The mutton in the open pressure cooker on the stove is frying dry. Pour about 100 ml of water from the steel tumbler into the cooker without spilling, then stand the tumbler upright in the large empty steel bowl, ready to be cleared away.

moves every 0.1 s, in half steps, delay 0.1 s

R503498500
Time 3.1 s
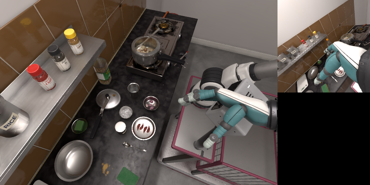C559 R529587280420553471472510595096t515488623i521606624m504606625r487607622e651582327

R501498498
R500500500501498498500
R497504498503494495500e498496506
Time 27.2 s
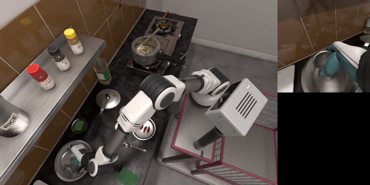C559 R408700273437572472458498591054t516510624i521578625m504581625r488579621e513613317

hold
hold
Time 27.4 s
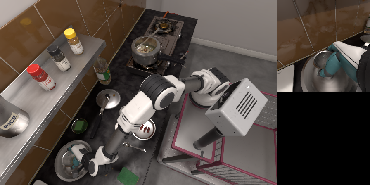C559 R408700273437572472458498591054t516510624i521578625m504581625r488579621e513613317

hold
Rt502534493i500480496m500488498r500496500
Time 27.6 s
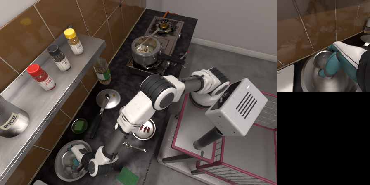C559 R407701273437572472458498591054t516510624i521578625m504581625r488579621e513613317

Rt500510500i500494500m500496500r500499500
Rt500499500i500501500m500501500r500501500
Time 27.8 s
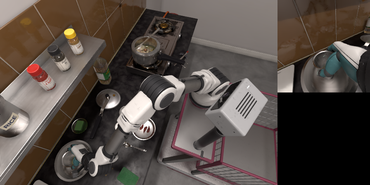C559 R407701273437572472458498591054t516510624i521578625m504581625r488579621e513613317

Rt500497500i500503500m500503500r500503500
Rt500495500i500505500m500505500r500506500
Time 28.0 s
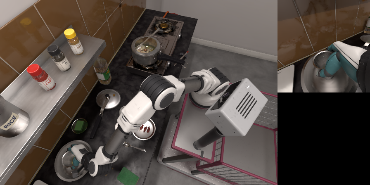C559 R407700273437572472458498591057t516508624i521579626m504582626r487580622e513613317

Rt500485499i500518499m500518499r500517500
Rt499484499i500518500m500517500r500518500
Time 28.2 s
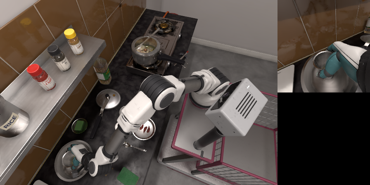C559 R407700273437572472458498591062t516506624i521582625m504584626r487582622e513613317

Rt499490500i500514500m500511500
Rt499498500
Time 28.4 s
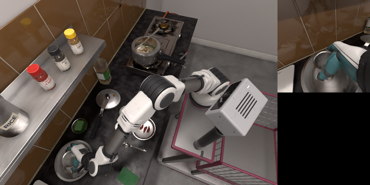C559 R407700273437572472458498591086t516495624i521595625m504597625r487595622e513613317

Rt500502501
hold
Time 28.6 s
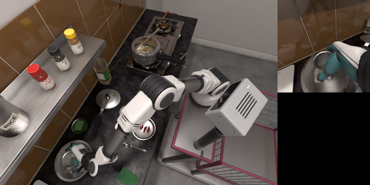C559 R407700273437572472458498591093t515492624i521600625m504600626r487600622e513613317

Ri500499500
hold
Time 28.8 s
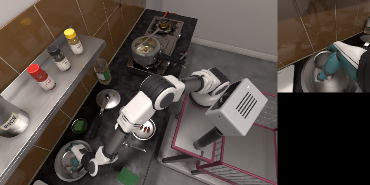C559 R407700273437572472458498591092t515493624i521600626m504600626r487600622e513613317

hold
R506494502
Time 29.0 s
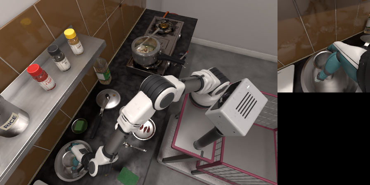C559 R407700273437572472458498591091t515493624i521599626m504600626r487600622e513613317

R517482507
R530464513
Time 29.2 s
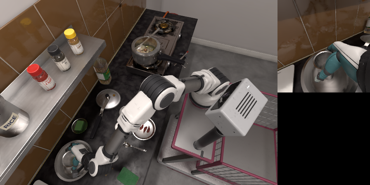C559 R408700273437572472458498591091t515493625i521599626m504600626r487600622e513613317

R542446520
R550434523
